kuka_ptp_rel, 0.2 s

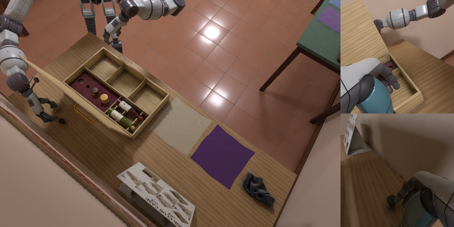R joints 72 41 -43 72 69 -55 28, 903 -289 895, -3 49 -87, 100 -6 -7, 57, tips 21 19 153, 30 97 155, 6 97 155. L joints 54 53 -29 138 77 -79 11, 472 119 1021, -14 -10 -98, -57 82 0, 59, tips 21 -18 153, 30 -98 154, 5 -98 155. Torso joints 481. Base. Camera 1560 218 2197, -38 14 -91, 18 98 8

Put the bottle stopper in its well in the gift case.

R: PTP_REL {A1 -0.06, A2 -0.42, A3 -0.13, A4 -0.14, A5 -0.42, A6 0.21, A7 0.25}
R: GRIP(56.4)
L: GRIP(59.2)
